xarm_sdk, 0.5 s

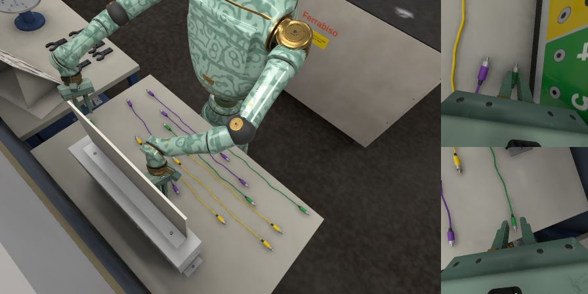R 565 -263 77, 20 39 -90, 98 -15 15, 25. L 574 196 19, 29 39 -87, 96 -13 26, 13. Base. Camera 721 507 982, -41 -28 -87, -68 73 9
right.set_servo_cartesian([564.9, -263.4, 77.0, 170.3, -24.2, 85.0])
right.set_gripper_position(191)
left.set_servo_cartesian([574.0, 195.8, 18.9, 163.6, -24.3, 89.4])
left.set_gripper_position(97)
base.move(0.0, 0.0, 0.0)

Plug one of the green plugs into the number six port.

right.set_servo_cartesian([565.8, -263.2, 76.5, 170.4, -24.2, 85.0])
left.set_servo_cartesian([573.1, 193.5, 62.9, 164.6, -24.3, 86.2])
left.set_gripper_position(0)
base.move(0.2, -0.2, 0.0)
